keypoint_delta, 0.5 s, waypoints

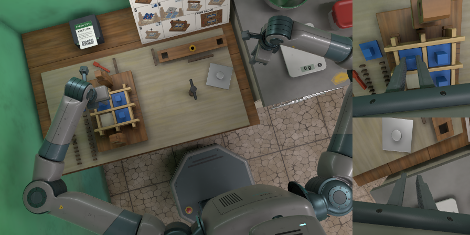R 312 1033 342, 0 100 0, 26 0 97, 24. L -309 1096 171, 0 100 0, 97 0 25, 23. Base. Camera 1199, 0 100 10, 100 0 0

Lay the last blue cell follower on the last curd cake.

R500500500499500500499500500 L499492500513500503488500497 B500500500
